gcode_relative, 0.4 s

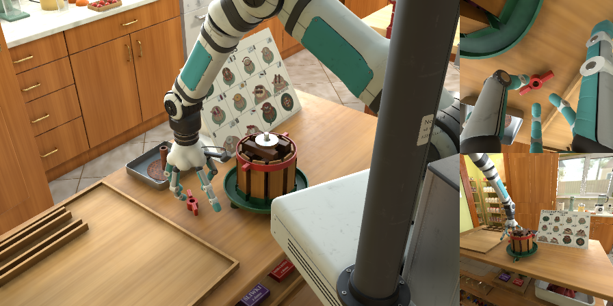R 593 215 64, 0 0 -100, 9 100 0, 49, tips 0 -33 147, 112 -36 130, 19 26 147, -19 27 147, -112 -36 129. Base. Camera -372 504 847, 77 -32 -56, -40 -92 -3

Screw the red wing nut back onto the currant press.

G91 G1 X-0.3 Y-0.3 Z-21.0 A-0.1 B0.1 C-1.2 S47.2
M100 (thumb) 0.0 2.0 0.0
M100 (middle) -1.0 -1.5 0.0
M100 (ring) 0.9 -1.5 0.0
